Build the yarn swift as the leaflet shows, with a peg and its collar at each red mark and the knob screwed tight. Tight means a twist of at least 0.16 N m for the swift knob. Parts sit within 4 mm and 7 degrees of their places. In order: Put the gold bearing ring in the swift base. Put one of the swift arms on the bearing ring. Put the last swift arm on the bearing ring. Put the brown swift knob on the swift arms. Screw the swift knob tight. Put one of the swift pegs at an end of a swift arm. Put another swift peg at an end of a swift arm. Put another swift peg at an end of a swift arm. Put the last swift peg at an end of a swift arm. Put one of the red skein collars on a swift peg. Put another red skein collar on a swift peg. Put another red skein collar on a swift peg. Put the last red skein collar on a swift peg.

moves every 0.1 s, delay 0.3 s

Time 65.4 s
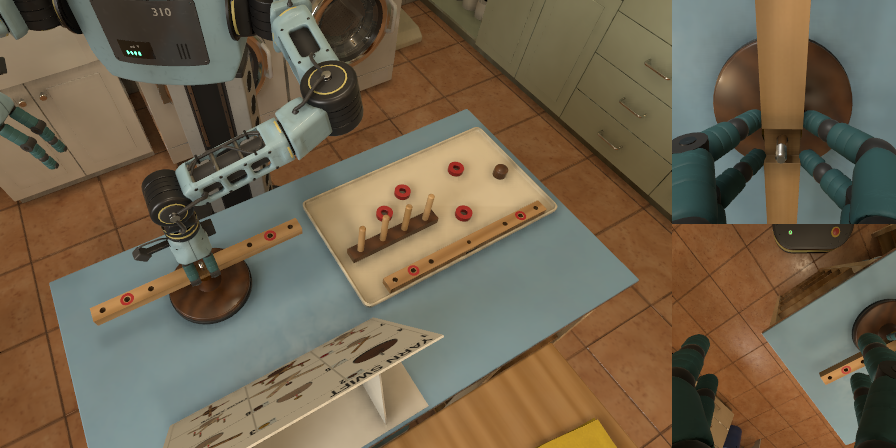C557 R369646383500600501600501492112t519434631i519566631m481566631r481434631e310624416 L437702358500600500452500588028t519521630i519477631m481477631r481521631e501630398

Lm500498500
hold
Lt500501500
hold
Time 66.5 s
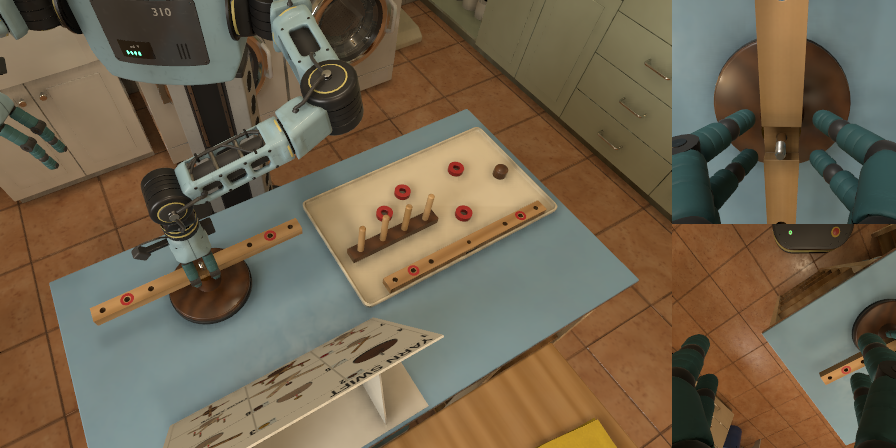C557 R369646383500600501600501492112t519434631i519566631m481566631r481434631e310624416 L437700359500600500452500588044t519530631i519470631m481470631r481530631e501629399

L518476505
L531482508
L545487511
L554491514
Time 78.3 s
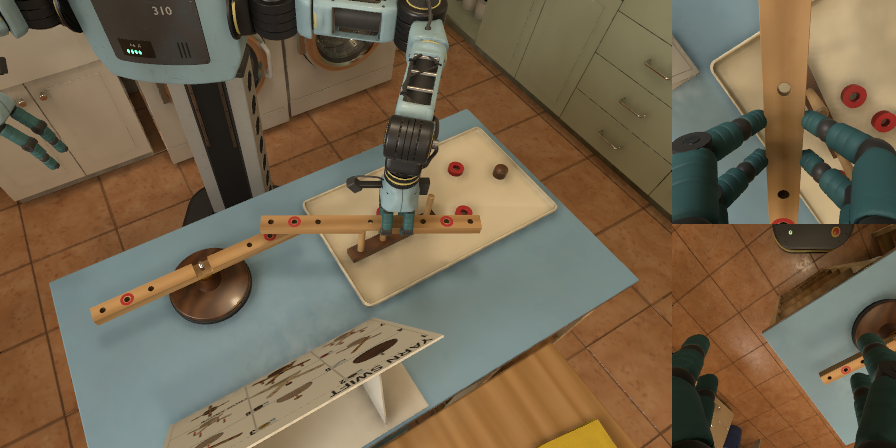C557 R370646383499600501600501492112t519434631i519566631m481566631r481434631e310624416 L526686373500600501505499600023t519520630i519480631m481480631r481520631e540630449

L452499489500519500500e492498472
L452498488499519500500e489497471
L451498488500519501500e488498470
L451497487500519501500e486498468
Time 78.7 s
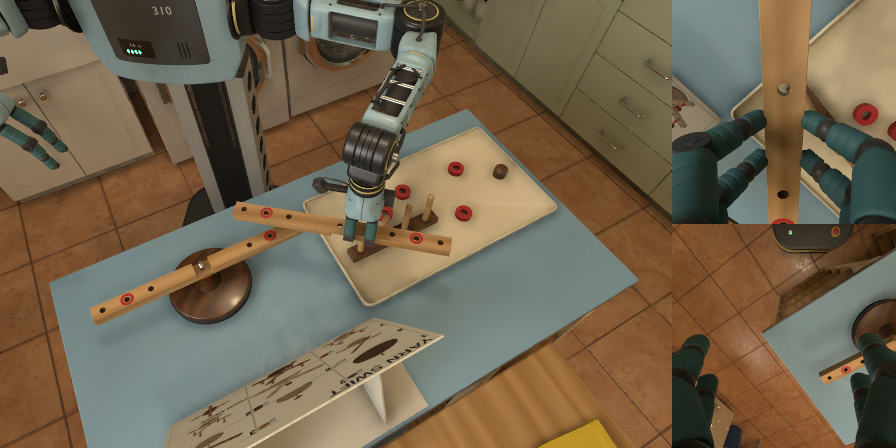C557 R370646383499600501600501492112t519434631i519566631m481566631r481434631e310624416 L511686369500600501525499597023t519520630i519480631m481480631r481520631e538630441

L451498488500518501500e484498467
L452497488499518501500
L452498489499518501500
L452498489500519500500
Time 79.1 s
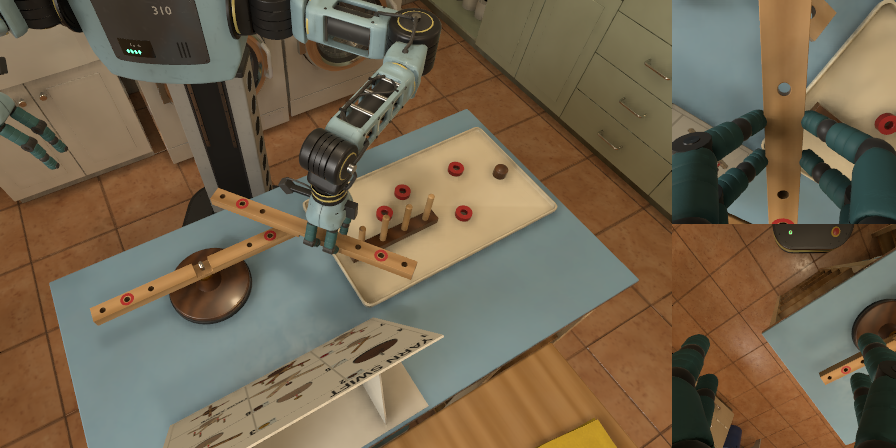C557 R370646383499600501600501492112t519434631i519566631m481566631r481434631e310624416 L496686365500600501545499589023t519520630i519480631m481480631r481520631e535629431

L452499488500519500500
L452499487500519500500
L453499487500518501500
L454499488499517501500
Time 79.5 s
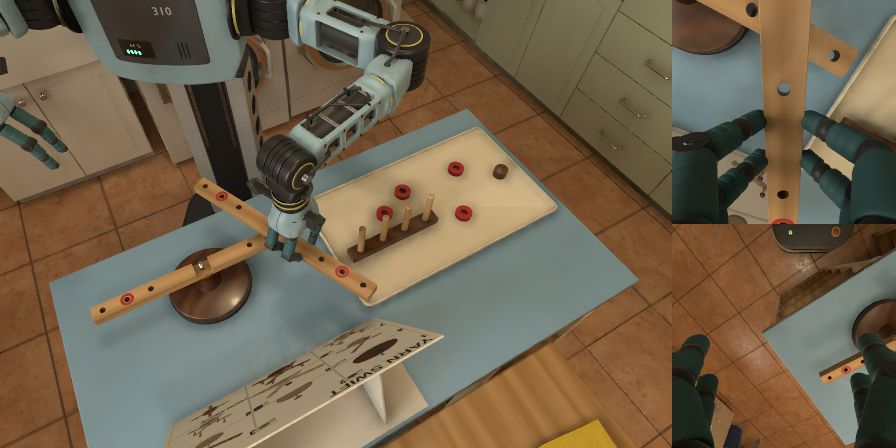C557 R370646383499600501600501492112t519434631i519566631m481566631r481434631e310624416 L481686361501600501562499578023t519520630i519480631m481480631r481520631e528629421

L456499488499515501500e471498472
L459499489499513500500e471498474
L462499489500511500500e472498477
L465500490500509500500e472498479
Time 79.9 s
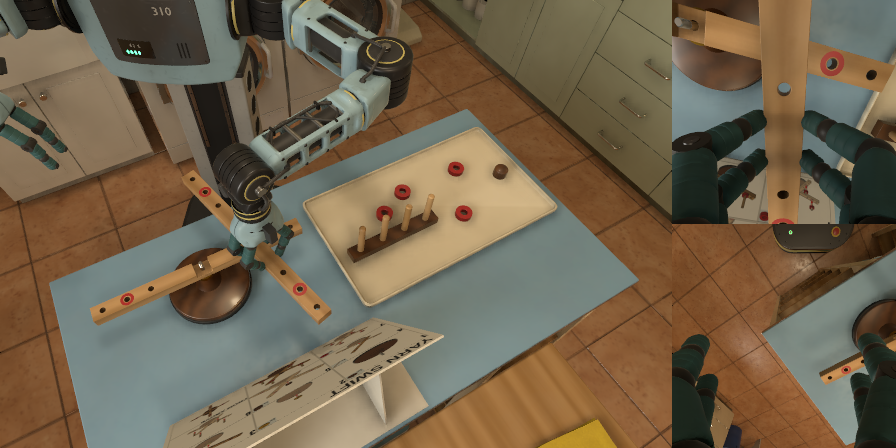C557 R369646383499600501600501492112t519434631i519566631m481566631r481434631e310624416 L468686357500600501575499566023t519520630i519480631m481480631r481520631e522629413

L467501491500508501500
L468502492499507501500
L469502492499506501500
L472503492499506500500
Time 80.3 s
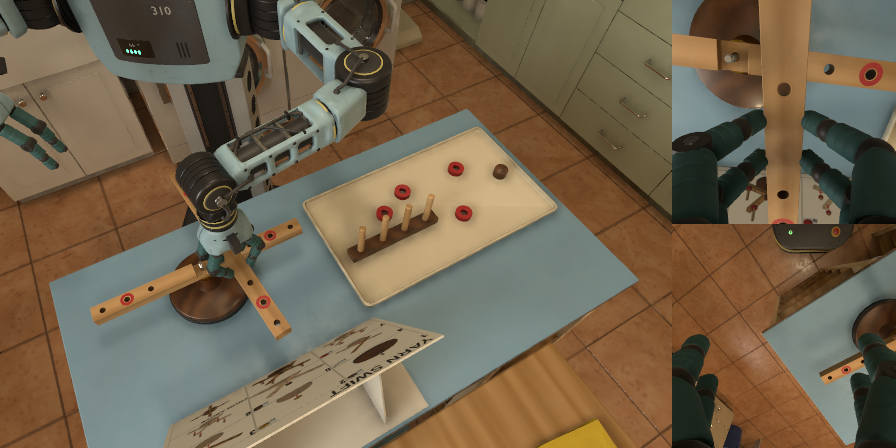C557 R369646383499600501600501492112t519434631i519566631m481566631r481434631e310624417 L454686353501600501583499556023t519520630i519480631m481480631r481520631e511628404

L477504493500505500500
L483507495
L489509497500502501500
L494511499
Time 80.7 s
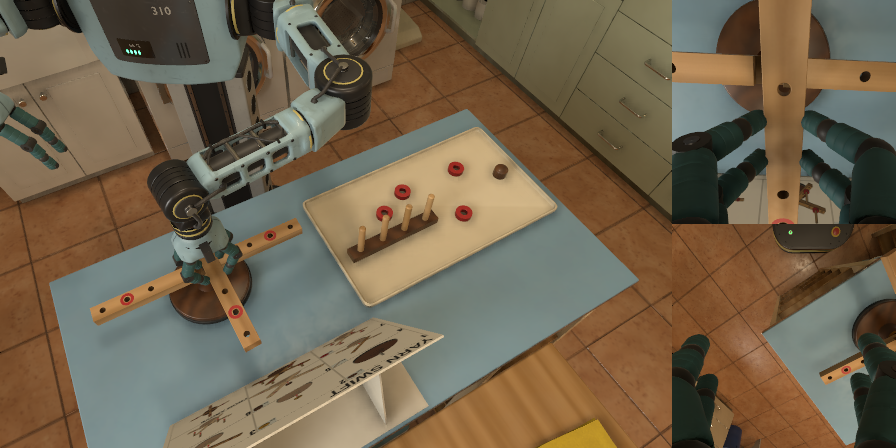C557 R369646383499600501600501492112t519434631i519566631m481566631r481434631e310624417 L446687350501600500586499551023t519520630i519480631m481480631r481520631e505629400

L498510500
L500508501
L501505501
L501503501
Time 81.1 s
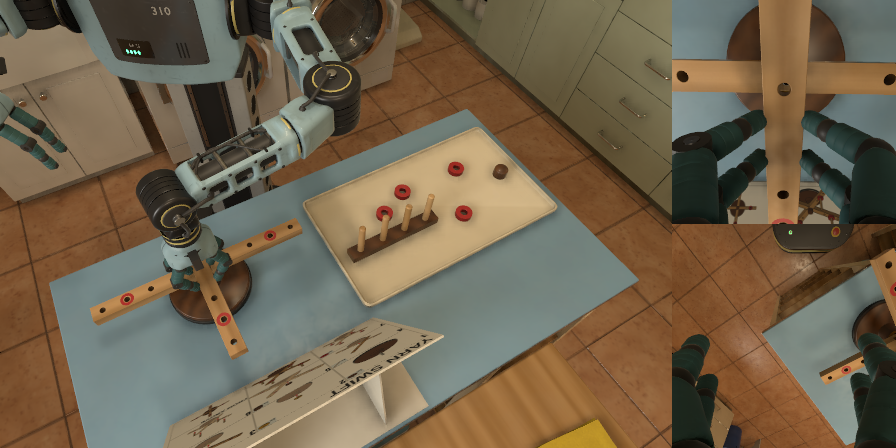C557 R369646383500600501600501492112t519434631i519566631m481566631r481434631e310624417 L442690349500600501587500549023t519520630i519480631m481480631r481520631e501630398

hold
hold
L500499501
hold
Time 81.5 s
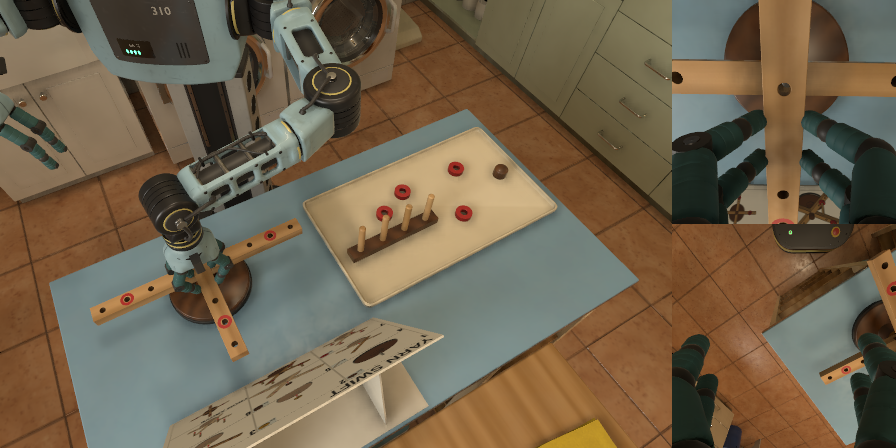C557 R369646383500600501600501492112t519434631i519566631m481566631r481434631e310624417 L443693349500600500587500549023t519520630i519480631m481480631r481520631e501631398

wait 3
L501499502
hold
hold
L501499501
hold
hold
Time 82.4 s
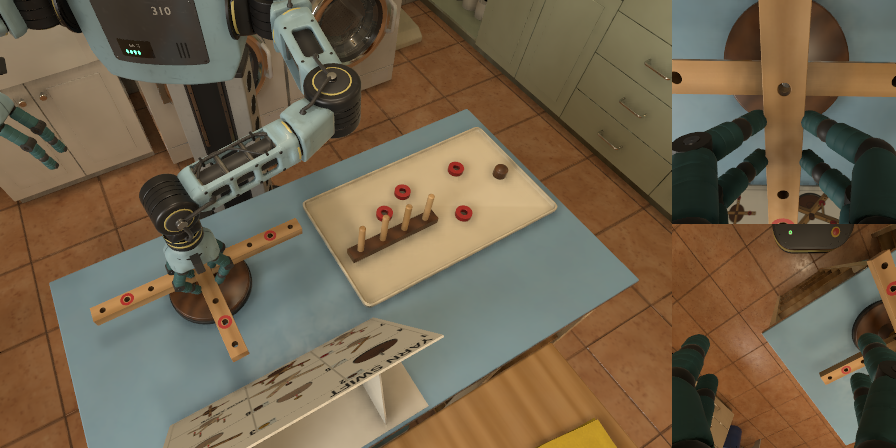C557 R369646383500600501600501492112t519434631i519566631m481566631r481434631e310624417 L443693349500600500587500549023t519520630i519480631m481480631r481520631e501631399

hold
L500501502
L500502502500501500500
L501503502
L501503501
L501504501
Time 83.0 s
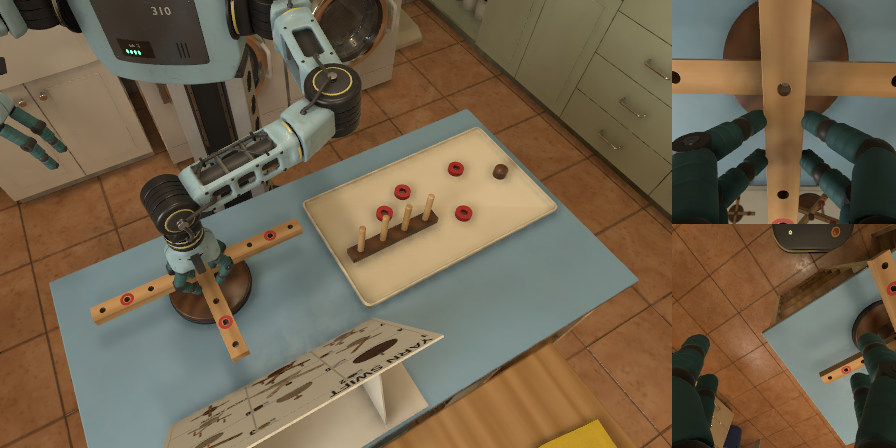C557 R369646383500600501600501492112t519434631i519566631m481566631r481434631e310624417 L443693349500600500587500549023t519520630i519480631m481480631r481520631e501632399

L501504501
L501504502
L501504502
L500505502
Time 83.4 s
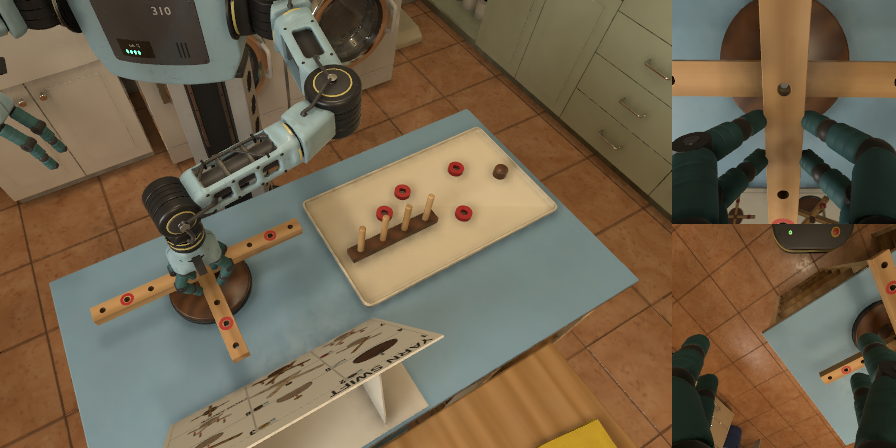C557 R369646383500600501600501492112t519434631i519566631m481566631r481434631e310624417 L443694349500600500588500548023t519520630i519480631m481480631r481520631e501632399

L500505501t500479492i500535481m500534483r500465481
L500505501
L500503501
L500502501
